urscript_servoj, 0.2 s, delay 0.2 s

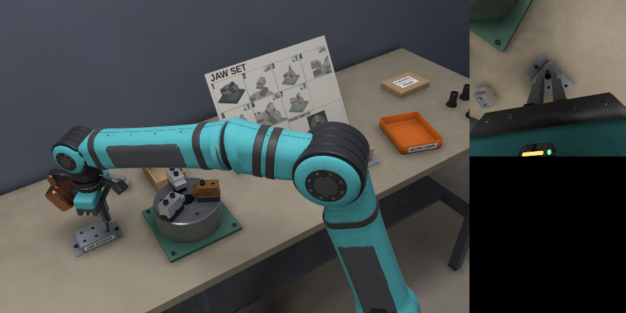R joints -23 14 88 0 79 -12, 738 289 65, 0 0 -100, -58 82 0, 16. Camera -68 611 858, 56 -55 -62, -74 -67 -7
servoj([-0.4051, 0.2418, 1.5275, -0.0032, 1.3709, -0.2080])
rq_move(219)

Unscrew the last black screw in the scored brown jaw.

servoj([-0.3779, 0.1738, 1.4683, -0.0029, 1.4963, 0.5751])
